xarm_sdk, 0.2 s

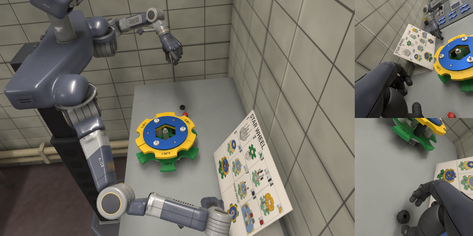R 456 -407 53, 0 0 -100, 0 100 0, 47, tips 15 16 125, 24 78 125, 6 77 125, -10 40 67, -22 39 60. L 372 223 315, 10 -18 -98, -46 86 -21, 22, tips 16 -21 106, 17 -73 108, 6 -44 74, -10 -40 66, -22 -39 60. Base. Camera 396 -831 974, -2 72 -69, 100 -4 -7
right.set_servo_cartesian([455.7, -406.8, 53.2, 179.8, 0.0, 179.7])
right.set_gripper_position(412)
right.move_thumb(15.3, 16.0, 124.5)
right.move_index(23.6, 77.6, 125.2)
right.move_middle(6.2, 77.4, 125.1)
right.move_ring(-9.7, 40.2, 66.5)
right.move_little(-21.5, 39.3, 59.7)
left.set_servo_cartesian([372.3, 223.2, 314.7, -167.9, 0.2, -152.0])
left.set_gripper_position(193)
left.move_thumb(16.3, -21.5, 106.5)
left.move_index(16.7, -72.7, 108.1)
left.move_middle(6.4, -43.8, 74.2)
left.move_ring(-10.1, -40.0, 66.2)
left.move_little(-21.6, -38.8, 59.8)
base.move(0.0, 0.0, 0.0)

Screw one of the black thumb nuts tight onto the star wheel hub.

right.set_servo_cartesian([456.5, -405.6, 35.5, 179.8, 0.0, 179.8])
right.set_gripper_position(330)
right.move_thumb(15.3, 21.0, 124.5)
right.move_index(23.6, 72.6, 125.2)
right.move_middle(6.2, 72.4, 125.1)
right.move_ring(-9.8, 41.0, 66.1)
right.move_little(-21.3, 39.5, 59.7)
left.set_servo_cartesian([372.7, 223.6, 314.3, -167.9, 0.2, -152.0])
left.set_gripper_position(194)
left.move_thumb(16.2, -21.6, 106.4)
left.move_index(16.6, -73.0, 108.1)
left.move_middle(6.4, -43.8, 74.3)
left.move_ring(-10.2, -40.0, 65.5)
left.move_little(-21.3, -38.7, 59.8)
base.move(0.0, 0.1, 0.0)
